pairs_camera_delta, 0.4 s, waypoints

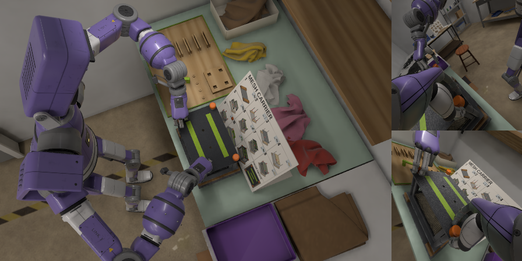R 16 158 1253, 5 36 93, 64 -73 25, 26, tips 14 26 124, 24 67 125, 6 67 125, -10 41 59. L -70 -51 1334, 5 34 94, -11 -93 34, 28, tips 15 -25 124, 24 -67 125, 5 -69 126, -10 -42 57. Base. Camera 1414, -5 -35 -94

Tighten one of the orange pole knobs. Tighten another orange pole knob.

R: position x=+2 y=+0 z=-1 rotation rx=-1.6 ry=-14.3 rz=-37.5 grip=+1 thumb thumb_x=+0 thumb_y=+0 thumb_z=+0 index index_x=-1 index_y=+1 index_z=+0 middle middle_x=+0 middle_y=+1 middle_z=+1 ring ring_x=+0 ring_y=-1 ring_z=+7 | L: position x=+0 y=+1 z=-1 rotation rx=-2.1 ry=-13.8 rz=-38.7 grip=+1 thumb thumb_x=+0 thumb_y=+0 thumb_z=+0 index index_x=+0 index_y=+0 index_z=+0 middle middle_x=+1 middle_y=+0 middle_z=+0 ring ring_x=+0 ring_y=+2 ring_z=+9 | base forward=+0 left=+0 turn_left=+0.0
